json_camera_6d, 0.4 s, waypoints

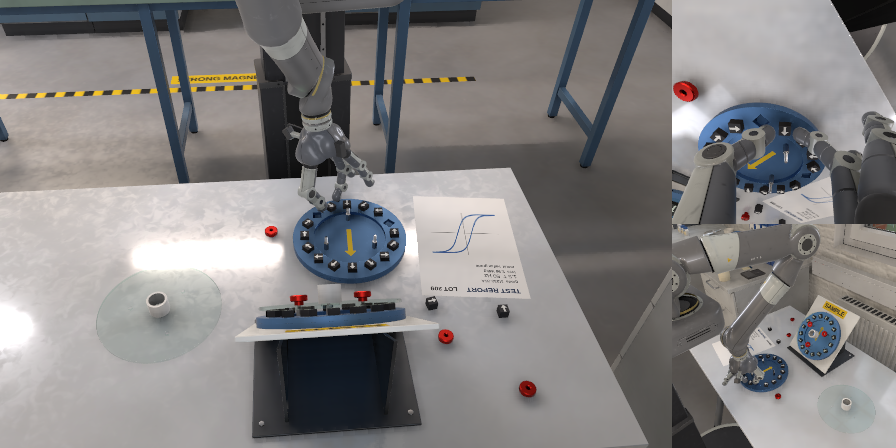R -16 -58 1248, 12 81 58, 68 -49 55, 23, tips 0 -24 176, 30 107 171, 0 22 178, -30 102 173. Base. Camera 1600, 1 -73 -69
{"arm": {"position": [-0.016, -0.058, 1.248], "rotation": [-0.728, -0.327, 0.603, 0.676, -0.494, 0.547], "gripper": 0.023, "thumb": [0.000, -0.024, 0.176], "index": [0.030, 0.107, 0.171], "middle": [0.000, 0.022, 0.178], "ring": [-0.030, 0.102, 0.173]}, "base": [0.000, 0.000, 0.000]}

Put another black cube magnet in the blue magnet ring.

{"arm": {"position": [0.009, -0.067, 1.201], "rotation": [-0.712, -0.465, 0.526, 0.701, -0.507, 0.501], "gripper": 0.029, "thumb": [0.000, -0.027, 0.176], "index": [0.030, 0.124, 0.157], "middle": [0.000, 0.025, 0.178], "ring": [-0.030, 0.124, 0.158]}, "base": [0.000, 0.000, 0.000]}
